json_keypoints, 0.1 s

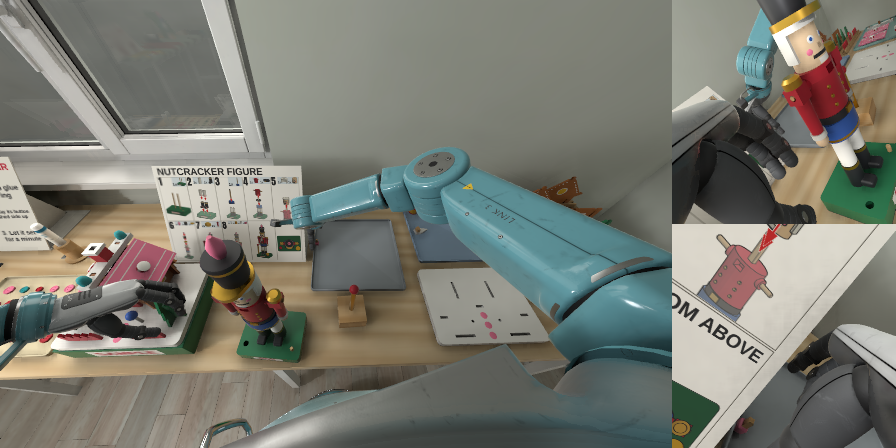R 573 -90 68, 0 0 -100, 89 -45 0, 71, tips 16 -12 123, 16 105 124, 6 43 76. L 335 239 203, -10 -35 -93, -50 83 -26, 36, tips 15 -22 124, 24 -72 125, 6 -72 126. Base. Head -16 48. Camera 111 -22 624, 64 -18 -74, -28 -96 0
{"right": {"points": [573.5, -89.6, 188.3, 532.8, -69.4, 68.2, 614.1, -110.5, 68.3], "thumb": [15.5, -11.7, 123.2], "index": [15.7, 105.2, 123.6], "middle": [6.1, 43.5, 76.2]}, "left": {"points": [346.1, 280.5, 314.9, 320.7, 261.7, 195.8, 348.5, 215.6, 210.2], "thumb": [14.6, -21.7, 124.1], "index": [24.0, -72.5, 125.2], "middle": [6.4, -72.3, 125.8]}, "base": [0.0, 0.0, 0.000], "head": [-0.279, 0.839]}

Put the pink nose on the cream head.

{"right": {"points": [573.6, -89.5, 188.2, 532.5, -69.2, 68.2, 614.4, -110.6, 68.3], "thumb": [15.6, -12.3, 123.1], "index": [15.8, 105.5, 123.4], "middle": [6.0, 43.5, 74.1]}, "left": {"points": [346.0, 280.7, 314.8, 320.4, 262.2, 195.6, 348.6, 215.6, 210.2], "thumb": [14.7, -20.2, 124.6], "index": [23.4, -74.0, 125.7], "middle": [6.3, -71.3, 124.8]}}
